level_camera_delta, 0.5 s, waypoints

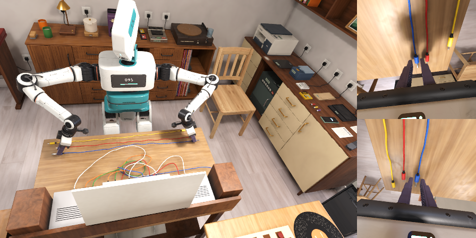R -510 1118 731, -41 91 -10, 23 0 -97, 23. L 281 1117 919, 41 91 10, -25 0 97, 23. Base. Camera 1151, 11 71 69, 99 -16 0

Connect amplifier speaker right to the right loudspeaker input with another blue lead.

R500519499500499499500 L500519499500500500500 B500500500
